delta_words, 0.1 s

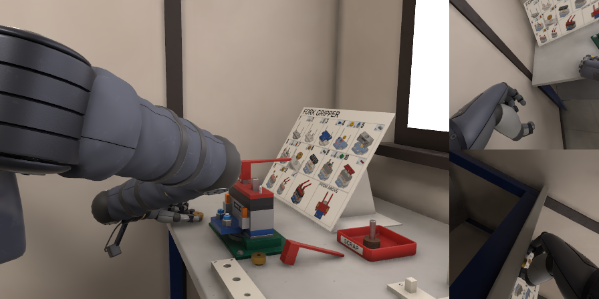R -72 296 892, 96 24 13, -13 0 99, 9, tips 16 30 124, 15 64 125, 7 45 63, -10 43 56, -22 42 51. L -352 136 998, 0 100 0, -68 0 -74, 24, tips 15 -20 124, 15 -74 126, 6 -43 74, -10 -40 66, -22 -39 59. Base. Camera 308, 0 15 99, 100 0 0

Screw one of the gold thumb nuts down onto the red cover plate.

R down 1 tipaway 0 open 1t500498500i500502500m500500500r500500500l501500500 L right 0t500500500i500500500m500500500r500500500l500500500 B500500500
